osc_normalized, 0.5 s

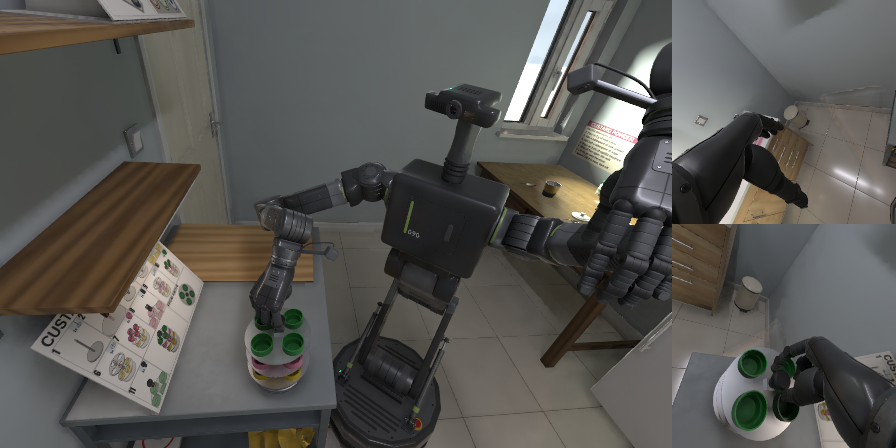R 488 -190 195, 0 -1 -100, 97 23 0, 5, tips -1 32 124, 32 60 125, 7 45 69, -10 41 63, -21 40 56. L 421 245 579, 0 0 -100, -100 0 0, 96, tips 15 12 123, 21 -106 124, 4 -106 125, -13 -107 122, -28 -104 102. Base. Camera 823 132 783, -72 -42 -56, -55 83 9

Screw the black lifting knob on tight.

[0.000, 0.002, 0.000, 0.000, 0.000, 0.000, 1.00, 0.049, -0.001, -0.003, -0.033, 0.004, -0.011, 0.000, 0.000, 0.000, 0.000, 0.000, 0.000, 0.000, 0.000, 0.000, 0.000, 0.000, 0.000, 0.000, 0.000, 0.000, -1.00, 0.000, 0.000, 0.000, 0.000, 0.000, 0.000, 0.000, 0.000, 0.000, 0.000, 0.000, 0.000, 0.000, 0.000, 0.000, 0.000, 0.000, 0.000]
